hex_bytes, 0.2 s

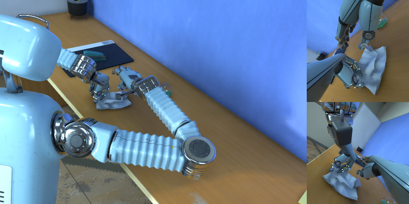R -67 683 1008, -15 97 19, -34 -23 91, 63, tips 23 109 110, 27 188 108, 6 189 117, -16 189 107, -38 171 86. L -160 735 1033, -17 98 -11, -31 -16 -94, 8, tips 16 -63 127, 24 -95 126, 5 -79 114, -11 -78 110, -23 -80 98. Camera 750, 5 58 81, 100 -9 0

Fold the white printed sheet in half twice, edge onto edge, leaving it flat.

8318548C974578E8DC66280080080080080080080082B7ED800800800800800800800800800800800800EAF800800800800800800800800800800800800800800800
